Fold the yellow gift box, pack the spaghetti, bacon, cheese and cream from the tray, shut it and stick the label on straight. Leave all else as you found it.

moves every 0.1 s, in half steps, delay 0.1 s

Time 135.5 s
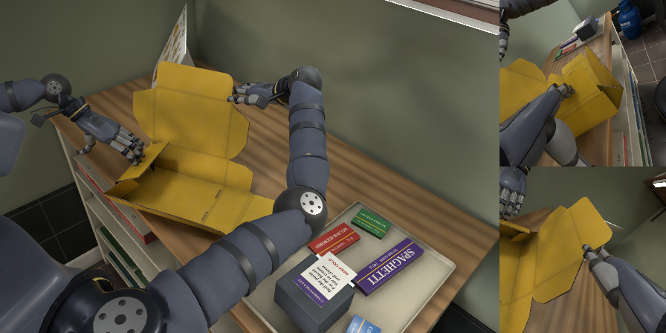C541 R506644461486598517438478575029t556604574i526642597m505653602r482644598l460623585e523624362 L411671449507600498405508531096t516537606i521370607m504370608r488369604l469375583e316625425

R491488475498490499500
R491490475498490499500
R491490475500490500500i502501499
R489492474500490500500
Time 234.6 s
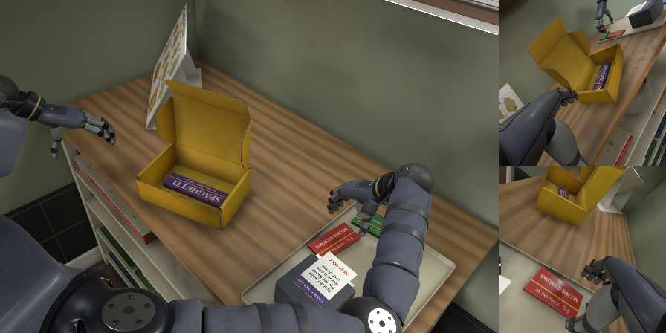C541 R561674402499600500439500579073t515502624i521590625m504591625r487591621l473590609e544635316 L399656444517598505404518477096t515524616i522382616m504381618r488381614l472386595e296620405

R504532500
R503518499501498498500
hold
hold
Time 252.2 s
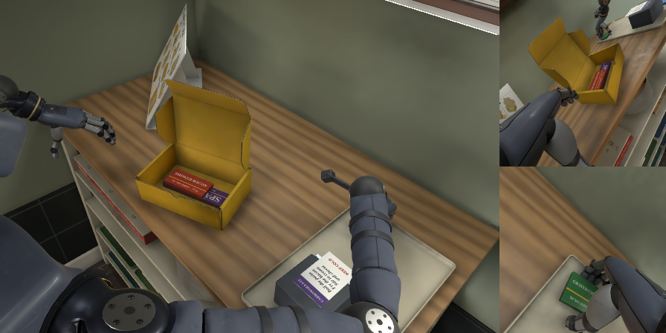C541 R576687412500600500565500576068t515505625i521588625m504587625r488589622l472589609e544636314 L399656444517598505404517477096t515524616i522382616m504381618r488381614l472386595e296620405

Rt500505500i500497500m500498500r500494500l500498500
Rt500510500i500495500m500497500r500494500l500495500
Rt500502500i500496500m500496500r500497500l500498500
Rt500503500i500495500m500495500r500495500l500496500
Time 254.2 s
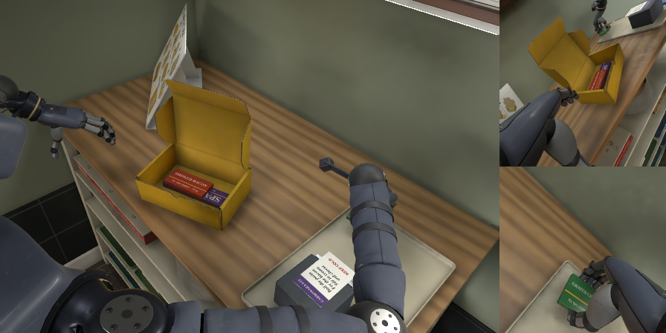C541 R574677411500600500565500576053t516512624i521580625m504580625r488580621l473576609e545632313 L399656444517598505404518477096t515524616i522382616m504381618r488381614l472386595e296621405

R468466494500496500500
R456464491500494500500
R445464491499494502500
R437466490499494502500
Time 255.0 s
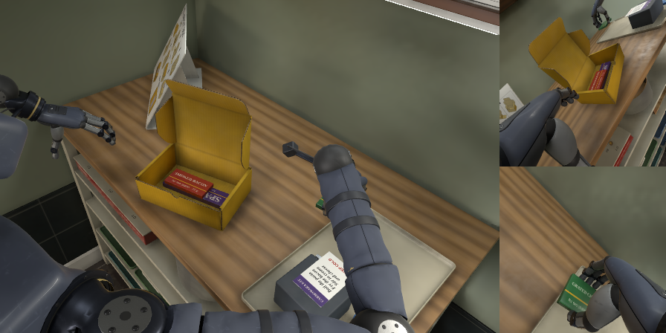C541 R550662407500600500559500581053t516512624i521580625m504580625r488580621l473576609e545629308 L399656444517598504404517477096t515524616i522382616m504381618r488381614l472386595e296621405

R419482493500490500500e500490506
R417486492500490500500e499490513
R409488491499490502500e500494517
R400488492497490501500e500498526
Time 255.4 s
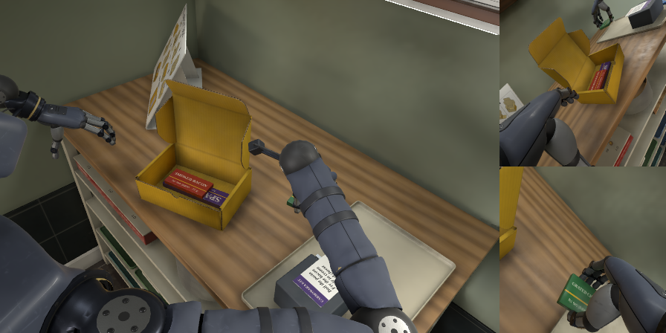C541 R532659405500600500553500585053t516512624i521580625m504580625r488580621l473576609e545627309 L399656443517598504404517477096t515524616i522382616m504381618r488381614l472386595e296620405

R396486495500490500500e498496538 Le500492500
R391490497500490500500e497496546
R396494506499490502500
R405494518
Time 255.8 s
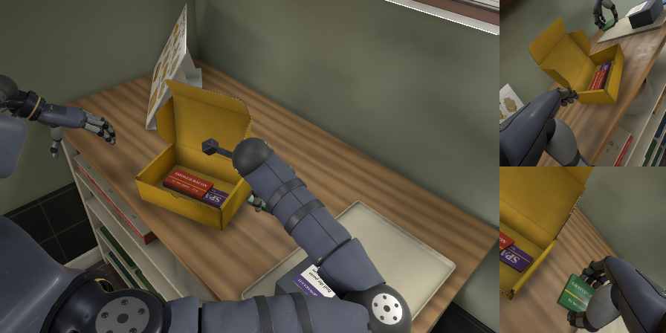C541 R509657404500600500546500589053t516512624i521580625m504580625r488580621l473576609e545626316 L399656443517598505404517477096t515524616i522382616m504381618r488381614l472386595e296620405

R412492531
R417496540498498499500
R417498544t499514498r500498500
R417500544
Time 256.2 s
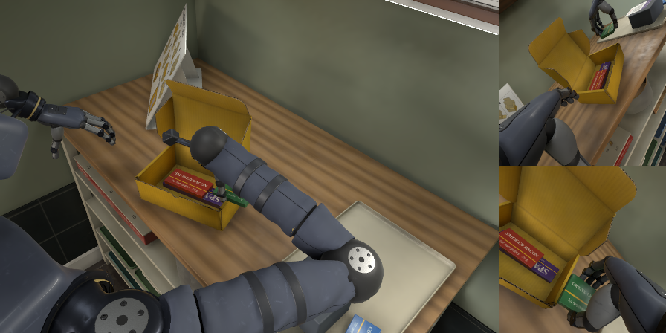C541 R490655412500600499544501590053t515512624i521580625m504580625r488580621l473576609e540626335 L399656444517598505404517477096t515524616i522382616m504381618r488381614l472386595e296621405

R421502541e456496582
R427504537502500501500e457492569
R436506537
R444512542
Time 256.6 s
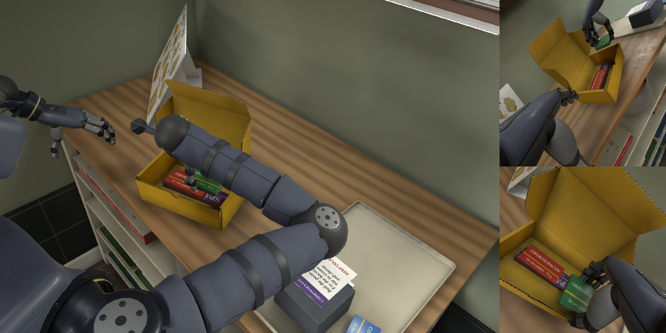C541 R473656421500600500544500590053t515511624i521579625m504580625r488580621l473576609e530625353 L399656444517598505404517477096t515524616i522382616m504381618r488381614l472386595e296621405

R453522548
R461526555
R469530555
R479532546
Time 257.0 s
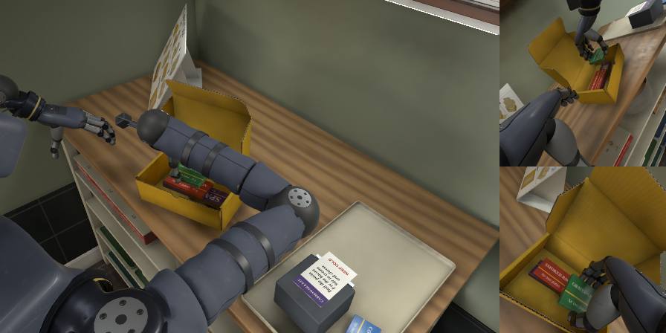C541 R463661432500600499544501590053t515511624i521579625m504580625r488580621l473576609e521627365 L399656444517598505404517477096t515524616i522382616m504381618r488381614l472386595e296620405

R491534537
R500534532
R504536527
R506538524e494512504
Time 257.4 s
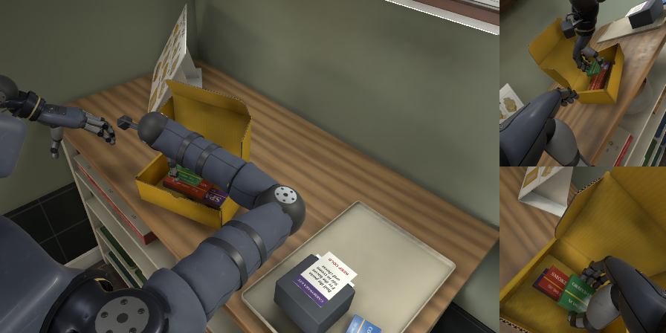C541 R462669440500600499544501590053t515511624i521579625m504580625r488580621l473576609e516630369 L399656444517598505404517477096t515524616i522382616m504381618r488381614l472386595e296620405

R503536519
R502528516
R503518510
R501508503
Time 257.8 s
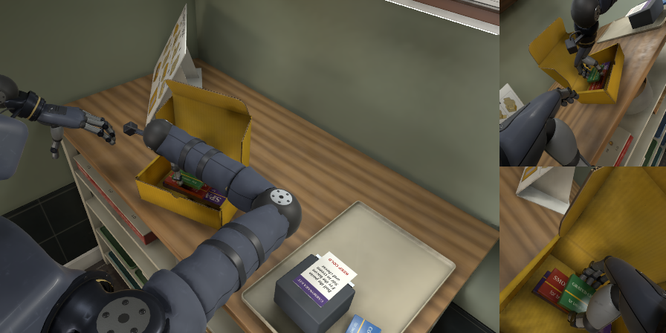C541 R462676444500600499544501590053t515511624i521579625m504580625r488580621l473576609e514633370 L399656444517598505404518477096t515524616i522382616m504381618r488381614l472386595e296621405

hold
hold
R500500500
R500504500
R501510498
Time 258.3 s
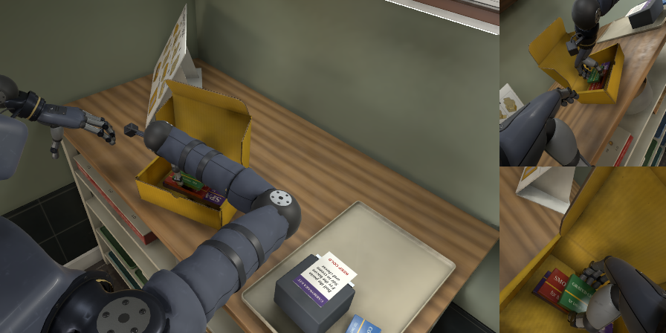C541 R462676444500600500544500590053t515511624i521579625m504580625r488580621l473576609e514634370 L399656444517598505404518477096t515524616i522382616m504381618r488381614l472386595e296621405

R501512498
R500512500
R500512500t501515499i499492499m501495499r500497500
R502510501
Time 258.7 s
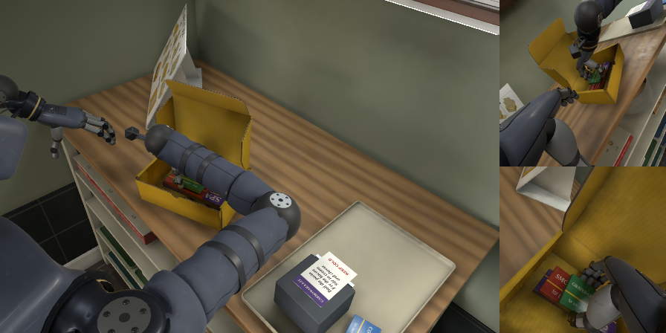C541 R462679444500600500544500590053t515511624i521579625m504580625r488580621l473576609e514635370 L399656444517598505404517477096t515524616i522382616m504381618r488381614l472386595e296621405

R502508501
hold
R500502500
hold
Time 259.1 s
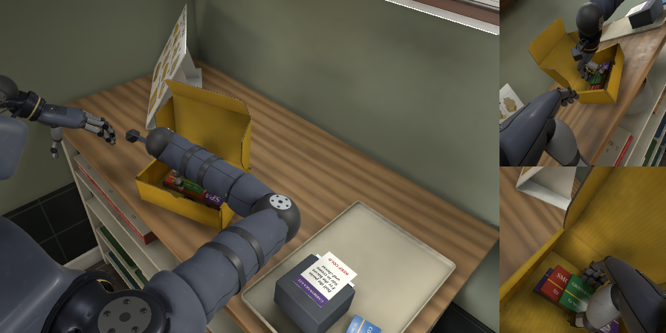C541 R463681444500600500544500590053t515511624i521579625m504579625r488579622l473576609e514636369 L399656444517598505404517477096t515524616i522382616m504381618r488381614l472386595e296621405

hold
Rt500511500i500495500m500497500r500498500
R500500500t500503500i500498500m500499500r500499500
Rt500499500i500501500m500501500r500501500l500501500
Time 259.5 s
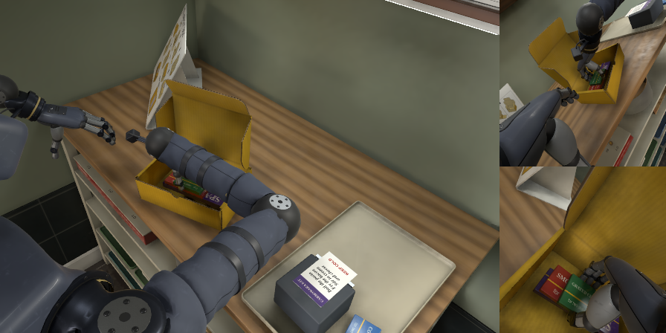C541 R463681444500600500544500590054t515511625i521580625m504580625r488579622l473576609e514636369 L399656444517598505404518477096t515524616i522382616m504381618r488381614l472386595e296621405

Rt500498500i500502500m500502500r500503500l500503500
Rt500497500i500504500m500504500r500504500l500504500
Rt500496500i500505500m500505500r500506500l500506500
Rt500495500i500506500m500506500r500507500l500511499
Rt500497500m500505500
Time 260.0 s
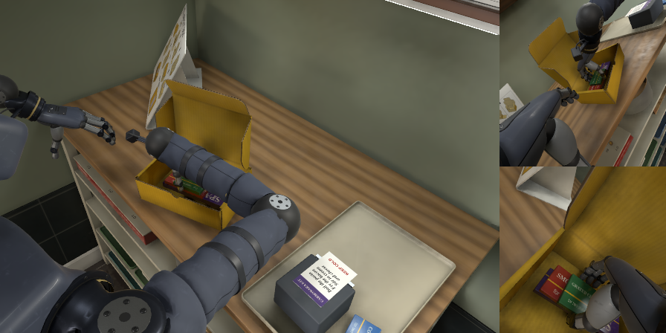C541 R463681444500600500544500590061t515507625i521584625m504584625r487583622l473581610e514636369 L399656444517598505404518477096t515524616i522382616m504381618r488381614l472386595e296621405

Rt500499500r500503500l500506499
hold
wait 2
R501498498
R500490496t500501500
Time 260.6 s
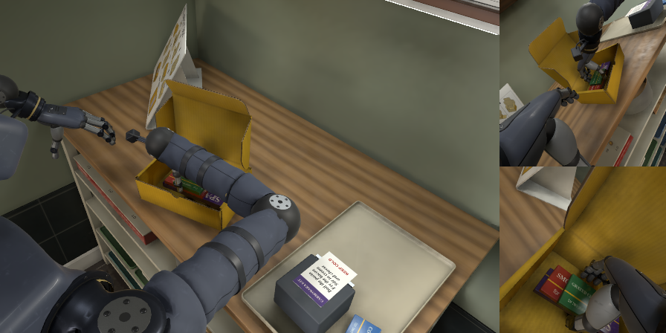C541 R463681444500600500544500590068t515505625i521588625m504588625r487589622l473591608e514636369 L399656444517598505404518477096t515524616i522382616m504381618r488381614l472386595e296621405

R498478495
R499466493
R498462488
R498462484
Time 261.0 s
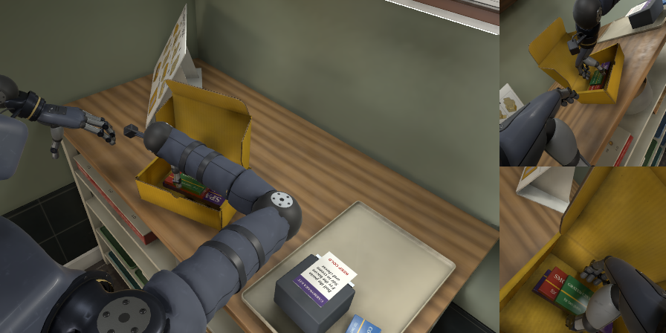C541 R462675443500600500544500590068t515505625i521588625m504588625r487589622l473591608e514635369 L399656444517598505404518477096t515524616i522382616m504381618r488381614l472386595e296621405

R499462480e508476497
R502460473e512474492
R504460463e515478489
R509460456e522482483
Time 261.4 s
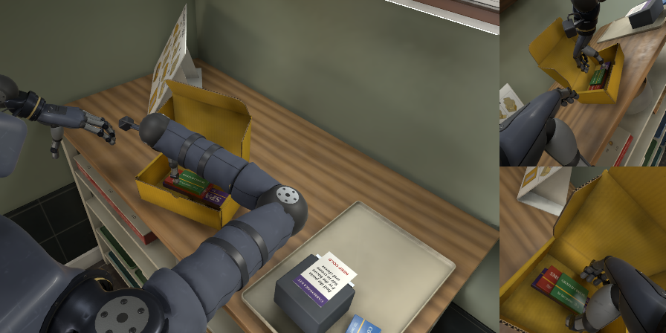C541 R462667438500600500544500590068t515505625i521588625m504588625r487589622l473591608e516630368 L399656444517598504404518477096t515524616i522382616m504381618r488381614l472386595e296620405

R514462450e527484476 Le500500500
R522466451
R528476451
R538486455
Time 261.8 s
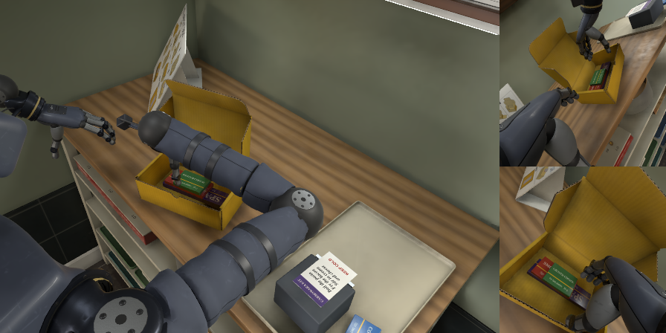C541 R466659427500600500544500590068t515505625i521588625m504588625r487589622l473590608e522626363 L399656444517598504404518477096t515524616i522382616m504381618r488381614l472386595e296620405

R549490459t500499500i500501500r500501500l500501500
R560494459
R567496458i500501500m500501500r500501500
R572496456e547496422
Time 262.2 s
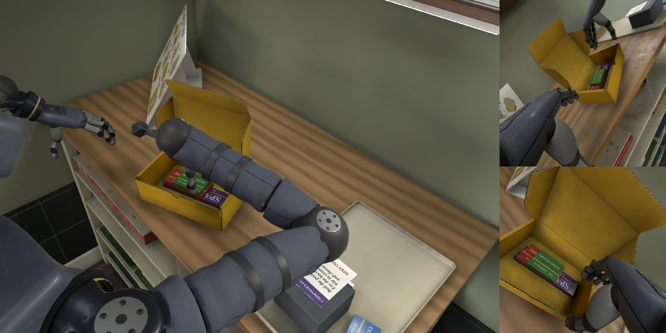C541 R477657418500600500544500590069t515505625i521589625m504588625r487589622l473592608e531626353 L399656444517598504404518477096t515524616i522382616m504381618r488381614l472386595e296620405

R575496453t500499500i500501500m500501500r500501500l500501500
R576496451m500501500
R577498449t500498500i500502500m500502500r500502500l500502499
R574500444
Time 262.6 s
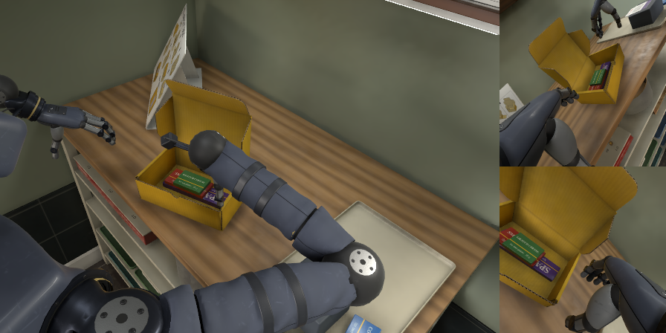C541 R494656408500600500544500590070t515504625i521589625m504590625r487590622l473591608e540626334 L399656444517598504404518477096t515524616i522382616m504381618r488381614l472386595e296620405

R574500435500502500500t500496500i500504500m500504500r500504500l499504499
R572500423498504499500m500503500r500503500
R570500416498506499500t500495500i500504500m500504500r500504500l499505498
R569498414500508500500i500503500m500503500r500503500
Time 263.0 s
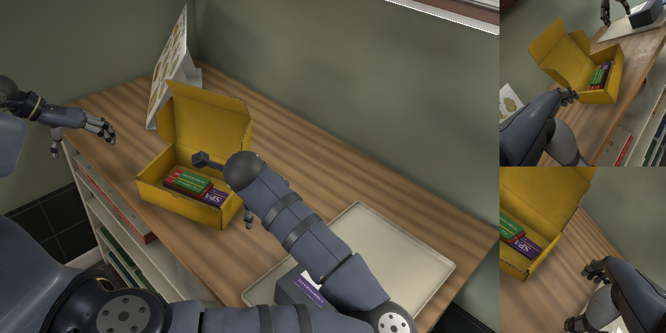C541 R510657392500600500546500589078t515500625i521593625m504593625r487594622l472594607e545626310 L399656444517598504404518477096t515524616i522382616m504381618r488381614l472386595e296620405

R567498415500508500500t500496500i500504500m500504500r500504500l500504498
R563500418500506500500
R562500421500506500500t500496500i500504500m500504500r500504500l500503498
R561500428l500502499
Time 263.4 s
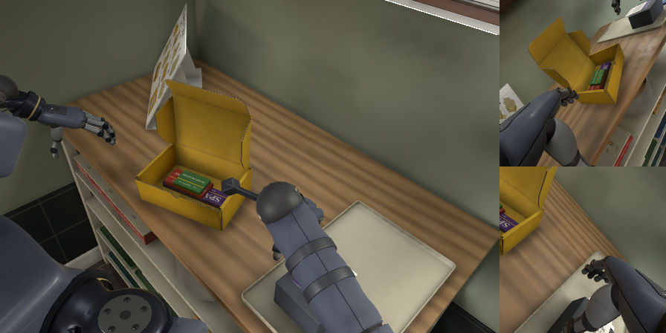C541 R524657374500600500550500586087t515496625i521598625m504598625r487598622l472599605e542623281 L399656443517598504404518477096t515524616i522382616m504381618r488381614l472386595e296620405

R559502433497504501500t500496500i500504500m500504500r500504500l500502499e456488411
R559504433497506501500m500503500l500501500e455492419
R560504431500506500500t500497499i500503499m500504500r500504500l500502499e448490421
R560504431l500502499e446488431
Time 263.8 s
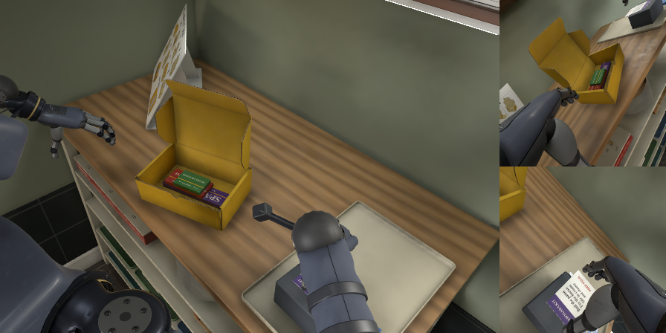C541 R537657359500600499553501585096t515492624i521603625m504602625r487602622l472601604e532620260 L399656444517598504404518477096t515524616i522382616m504381618r488381614l472386595e296621405

R557508434500504500500t500497499i500503499m500503500r500503500l500503498
R549510442i500504499
R542510450500504500500i500505499m500502500r500502500
R535512462t500499500
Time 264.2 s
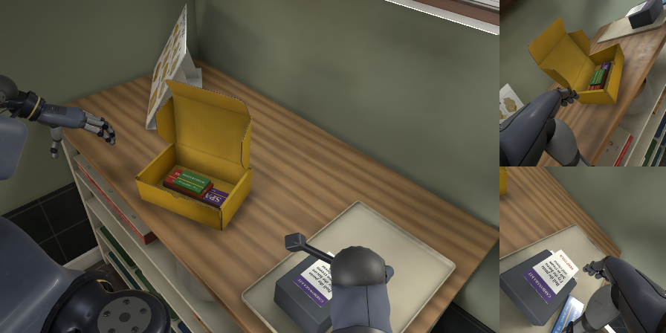C541 R549659345500600500556500583096t515489623i521605625m504605625r487606622l473602604e521617247 L399656443517598505404518477096t515524616i522382616m504381618r488381614l472386595e296621405

R526516472
R516522481498502499500
R510528485
R507536488500502500500e492504493
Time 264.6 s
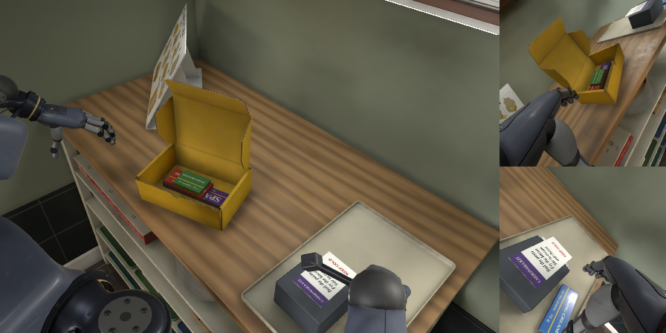C541 R554663339500600499557501582096t515488623i521605625m504606625r487607622l473602604e516616243 L399656443517598505404518477096t515524616i522382616m504381618r488381614l472386595e296621405

R506540490
R506536491
R502530494
R501516498
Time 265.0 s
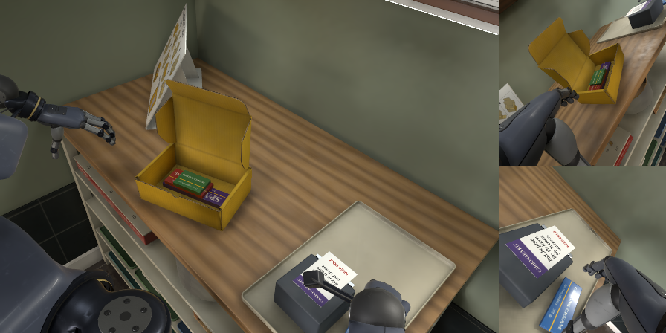C541 R555671337499600500557501582096t515488623i521605625m504606625r487607622l473602604e515616242 L399656443517598505404517477096t515524616i522382616m504381618r488381614l472386595e296621405

R500504500
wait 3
Rt500496499i500506498m500502499
Rt500488494i500514493m500509495r500505497l499505497
Rt499482489i500519488m500514491r501510494l498511493
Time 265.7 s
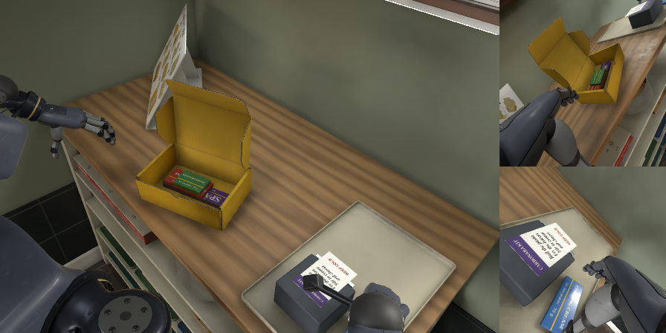C541 R555672337500600500558501582096t515487623i521606624m504607625r487607622l473602604e515616242 L399656443517598505404517477096t515524616i522382616m504381618r488381614l472386595e296621405

Rt500481486i500519485m500520485r500519487l497518486
Rt500487489r500518486l498518484
Rt502493493m500510492
Rt500498497r500506494l499506493
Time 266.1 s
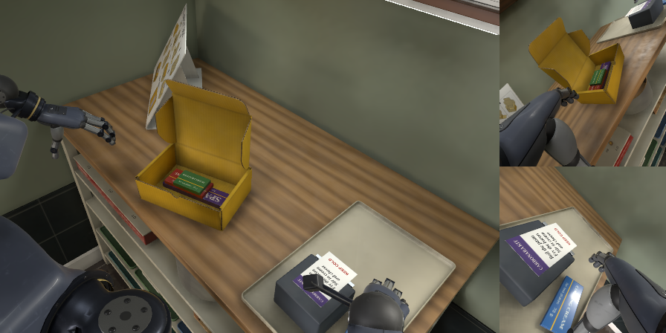C541 R555672337500600500558501582096t515466609i521627609m504626611r487625610l470619591e515616242 L399656444517598505404517477096t515524616i522382616m504381618r488381614l472386595e296621405

Ri500501499
R500502500t499503503i500497503m500497503r500497503l501499502
R499512497t500502502i500498501m500499500
R497524497500502500500t500503503i500496503m500496503l501497504
